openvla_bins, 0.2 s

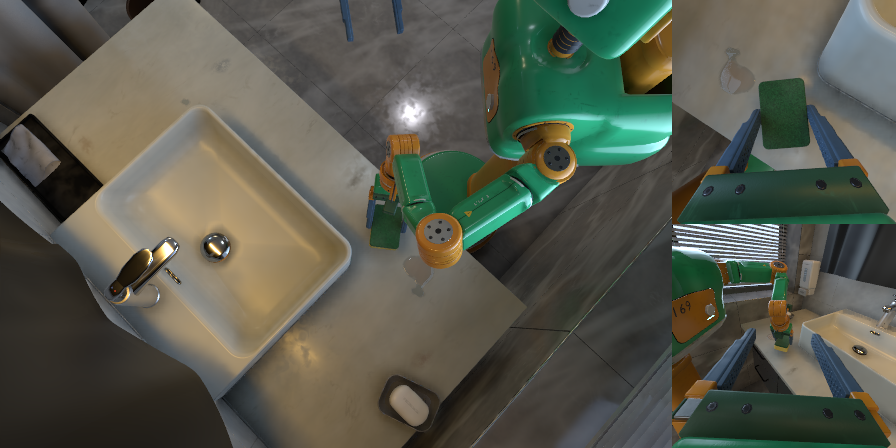R 70 -354 885, 15 99 -1, -99 15 0, 80. L 111 2 1068, -5 62 79, -99 -13 4, 64. Camera 1109, -1 -19 -98

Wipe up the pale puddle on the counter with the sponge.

128 128 128 128 128 128 255 145 153 125 127 122 100 158
